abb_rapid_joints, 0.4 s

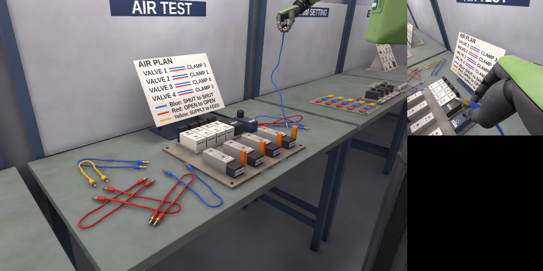R joints -42 99 26 96 125, 324 -631 1309, -3 64 -77, 100 4 -1, 1, tips 15 36 124, 16 59 125, 6 45 63, -10 43 56. Torso joints 927. Base. Camera 353 802 1361, 22 -89 -39, -97 -24 0
MoveAbsJ [-41.7,98.5,26.3,96.4,124.8], vmax, fine, tool0;
g_MoveTo 1.2;
Set_thumb [15.4,35.7,123.6];
Set_index [15.7,58.9,124.9];
Set_middle [6.5,45.0,62.6];
Set_ring [-10.2,42.9,56.1];
Set_torso [926.8];
Set_base [0.0,0.0,0.0];

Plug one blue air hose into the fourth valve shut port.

MoveAbsJ [-41.1,99.7,20.8,98.6,125.8], vmax, fine, tool0;
g_MoveTo 0.0;
Set_thumb [16.8,52.6,117.5];
Set_index [18.9,41.4,118.2];
Set_middle [6.4,45.1,62.5];
Set_ring [-10.1,43.0,56.0];
